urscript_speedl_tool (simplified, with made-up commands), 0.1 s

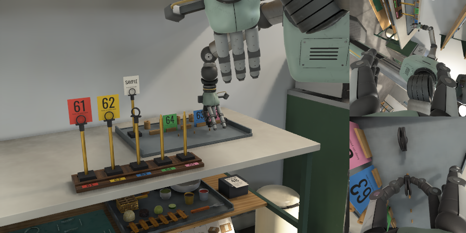R 147 479 1606, 0 100 0, 42 0 -91, 11, tips 0 -16 145, 23 91 139, 0 12 147, -23 86 141. L 100 32 636, 17 47 86, -9 -87 49, 126, tips 0 76 145, 23 -74 147, 0 -74 147, -23 -74 147. Base. Camera 527, -1 27 96, 100 3 0

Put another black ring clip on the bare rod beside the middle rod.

right: speedl(in_tool([-0.032, 0.018, -0.104, -0.10, 0.02, 0.09]), a=5)
right: rq_move(255)
right: set_thumb([0.000, 0.000, 0.000])
right: set_index([0.000, 0.000, 0.000])
right: set_middle([0.000, 0.000, 0.000])
right: set_ring([0.000, -0.014, 0.001])
left: speedl(in_tool([0.000, 0.000, 0.000, 0.00, 0.00, 0.00]), a=5)
left: rq_move(0)
left: set_thumb([0.000, 0.000, 0.000])
left: set_index([0.000, 0.000, 0.000])
left: set_middle([0.000, 0.000, 0.000])
left: set_ring([0.000, 0.000, 0.000])
set_base([0.000, 0.000, 0.00])
